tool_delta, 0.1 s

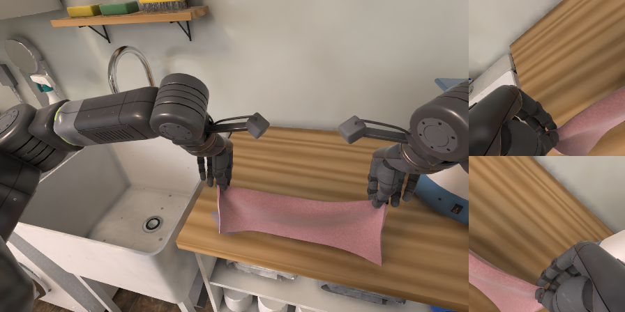R 234 348 296, -3 99 -15, 25 15 96, 0, tips 18 43 123, 22 57 126, 3 52 124, -12 48 122, -27 50 109. L -53 347 362, -4 99 -15, -22 -15 -96, 0, tips 19 -43 122, 21 -58 126, 5 -49 124, -12 -48 122, -28 -50 109. Camera 493, -5 61 79, 100 8 0

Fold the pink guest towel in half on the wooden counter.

R502470503503500501500t502529484i498477490m501493496r500500500l500500500 L497523503498500502500t501473485i499522491m500506497r500501500l500501500
